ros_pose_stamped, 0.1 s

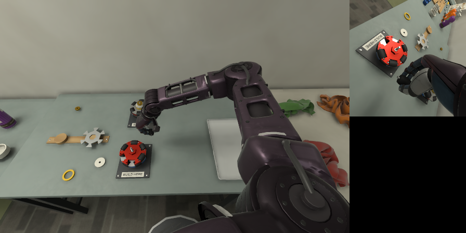R 483 -137 157, -3 -33 -94, 54 79 -29, 18, tips 12 22 105, 20 52 106, 5 53 105, -9 36 47, -18 35 43. Base. Head -31 50. Camera 117 -42 689, 55 -33 -77, -51 -86 0
pose: {position: {x: 0.4827, y: -0.1367, z: 0.1567}, orientation: {x: 0.280, y: 0.945, z: -0.164, w: 0.030}}
gripper: {position: 0.0182}
thumb: {thumb_x: 0.0124, thumb_y: 0.0221, thumb_z: 0.1046}
index: {index_x: 0.0203, index_y: 0.0523, index_z: 0.1057}
middle: {middle_x: 0.0047, middle_y: 0.0534, middle_z: 0.1048}
ring: {ring_x: -0.0086, ring_y: 0.0356, ring_z: 0.0469}
little: {little_x: -0.0184, little_y: 0.0354, little_z: 0.0429}
base: {forward: 0.0000, left: 0.0000, turn_left: 0.000}
head: {pan: -0.537, tilt: 0.874}

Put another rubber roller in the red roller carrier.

pose: {position: {x: 0.4860, y: -0.0804, z: 0.1592}, orientation: {x: 0.210, y: 0.962, z: -0.168, w: 0.049}}
gripper: {position: 0.0037}
thumb: {thumb_x: 0.0145, thumb_y: 0.0382, thumb_z: 0.0995}
index: {index_x: 0.0191, index_y: 0.0435, index_z: 0.1027}
middle: {middle_x: 0.0051, middle_y: 0.0473, middle_z: 0.1024}
ring: {ring_x: -0.0087, ring_y: 0.0358, ring_z: 0.0466}
little: {little_x: -0.0180, little_y: 0.0355, little_z: 0.0430}
base: {forward: 0.0000, left: -0.0001, turn_left: 0.000}
